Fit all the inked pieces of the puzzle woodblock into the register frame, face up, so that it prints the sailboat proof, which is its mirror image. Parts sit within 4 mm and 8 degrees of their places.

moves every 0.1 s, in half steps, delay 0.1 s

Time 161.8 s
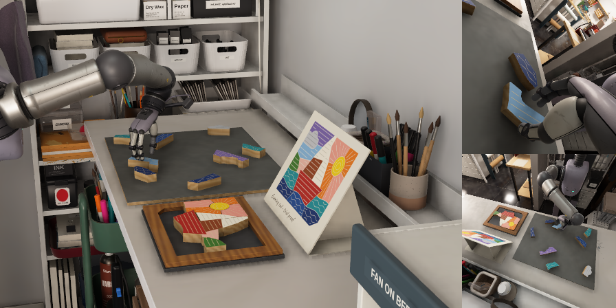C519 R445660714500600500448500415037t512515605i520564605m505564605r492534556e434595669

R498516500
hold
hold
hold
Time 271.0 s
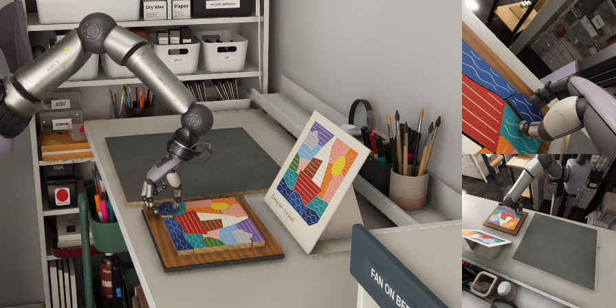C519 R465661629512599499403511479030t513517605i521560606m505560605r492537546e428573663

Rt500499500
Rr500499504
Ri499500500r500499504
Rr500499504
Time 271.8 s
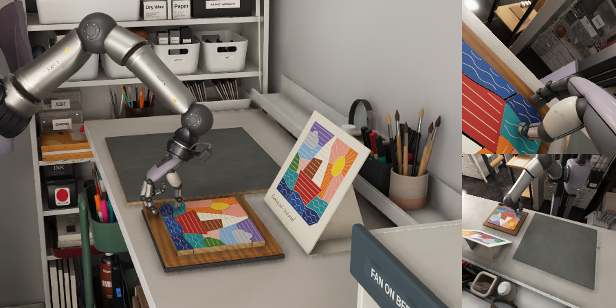C519 R465661629512599499403511479036t513515605i520563606m505563605r492534555e428573663

R496500501e509514533
Re512524555
Re516536568
R498496502t500498500i500503500m500503500e516542570
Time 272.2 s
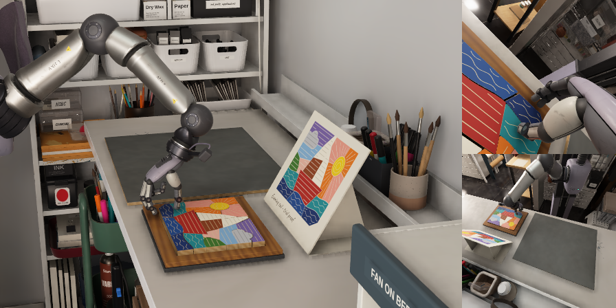C519 R465661629512599499403511479036t513515605i520563606m505563605r492534555e429574667

R500484502t500490500i500511500m500511500e508528553
R500468502t500482500i500519500m500519500
R498452500500498500500t500478498i500522498m500522500
R494444501498492500500
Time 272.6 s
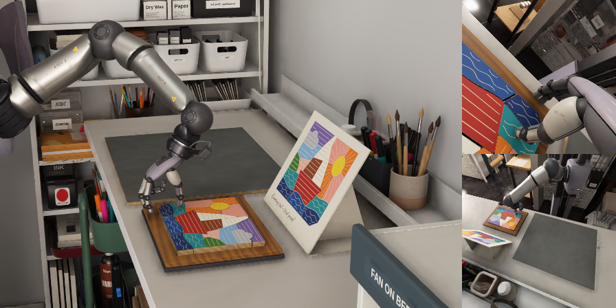C519 R465660629512599499403511479057t513505605i520575606m505574606r492534555e430579676

R488438504496478503500
R483438507494460503500
R475436508495440505500
R467438509493422507500
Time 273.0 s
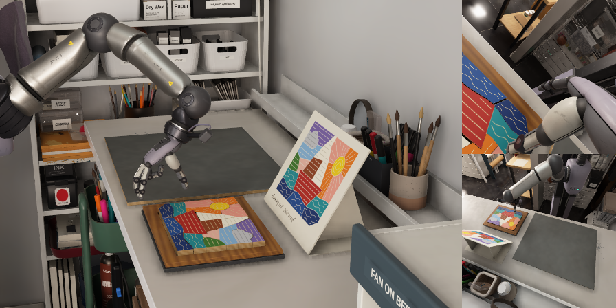C519 R464650629511599499406510469081t513490603i520589604m505589605r492534555e426574680

R463436509493410507500
R461436512493404507500
R461436512493404509500
R461438512493404509500e390444524
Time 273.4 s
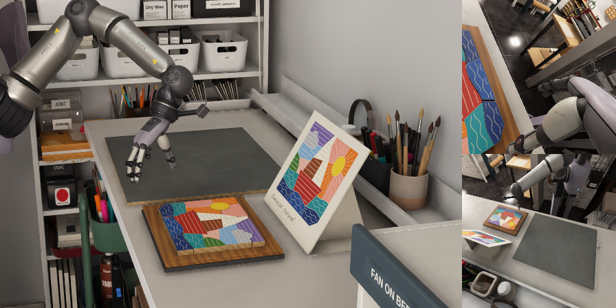C519 R459640631508600500430506429081t513490603i520589604m505589605r492534555e414566687

R461450512495402509500
R461464510495402507500
R463478509497410507500
R467488511497420507500
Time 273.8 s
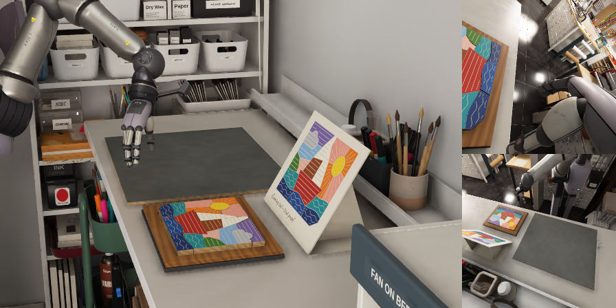C519 R453632632504600500477501403081t513490603i520589604m505589605r492534555e396557690

R475494510499438504500
R483498507501456504500
R488498504500474502500
R494500503
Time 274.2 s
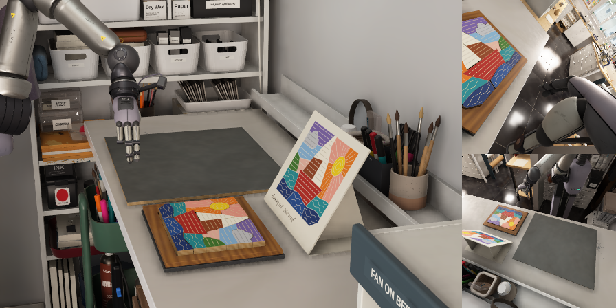C519 R448631634501600500516500401081t513490603i520589604m505589605r492534555e384553688

hold
hold
hold
hold
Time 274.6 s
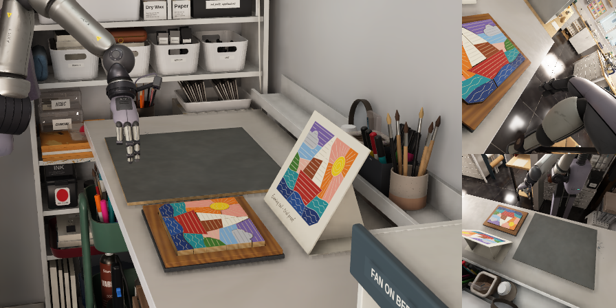C519 R448631634500600500521500402081t513490603i520589604m505589605r492534555e382552687

hold
hold
hold
hold
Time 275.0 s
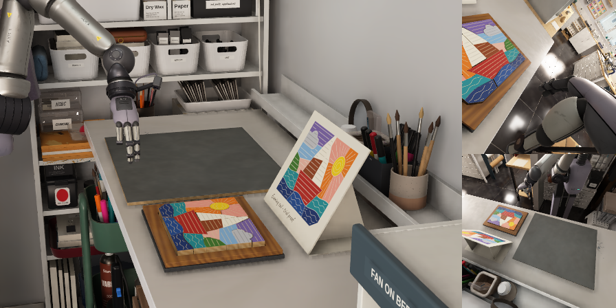C519 R448631634500600500521500402081t513490603i520589604m505589605r492534555e382552687

hold
hold
hold
hold
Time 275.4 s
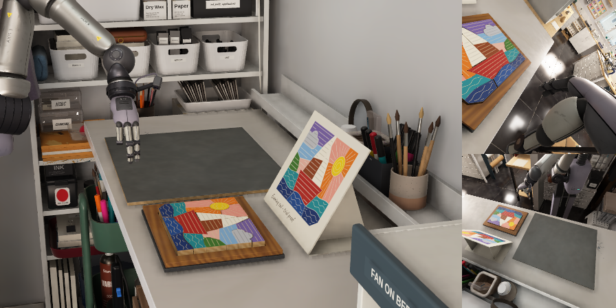C519 R448631634500600500521500402081t513490603i520589604m505589605r492534555e382552687

done
